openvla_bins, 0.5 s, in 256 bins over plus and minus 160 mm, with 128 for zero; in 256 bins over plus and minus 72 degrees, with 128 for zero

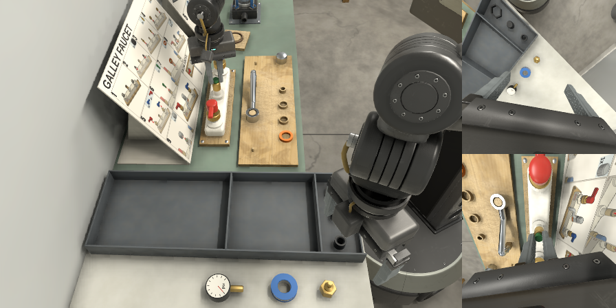R -41 -203 998, 7 62 78, -98 18 -6, 15. L 182 127 551, 7 62 78, 42 69 -58, 110. Camera 761, -7 -62 -78

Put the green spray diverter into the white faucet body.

128 129 129 128 128 128 69 128 128 128 128 128 128 255
